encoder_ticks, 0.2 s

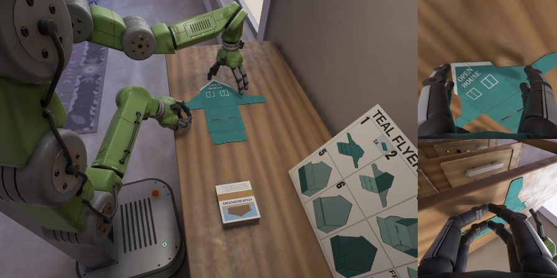R joints -66 -25 13 110 134 75 153, 319 106 770, 57 34 -75, 9 88 47, 0, tips 18 -4 146, 18 7 147, -18 6 147, -18 -5 147. L joints 6 -3 50 51 139 121 -99, 525 243 777, 0 0 -100, 61 -79 0, 126, tips 18 74 147, 18 -74 147, -18 -74 147, -18 74 147. Torso joints 694. Base. Camera 220 -500 1406, 19 60 -78, 96 -28 1
1296,1767,2191,3294,3572,2904,3792,0,18,-4,146,18,7,147,-18,6,147,-18,-5,147,2114,2013,2615,2629,3625,3421,916,126,18,74,147,18,-74,147,-18,-74,147,-18,74,147,694,0,0,2048

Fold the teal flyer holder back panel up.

1296,1764,2194,3299,3571,2909,3787,0,18,6,140,18,-12,138,-18,-13,137,-18,13,137,2104,2020,2606,2627,3629,3415,930,126,18,75,146,18,-74,147,-18,-74,147,-18,74,147,694,0,0,2048
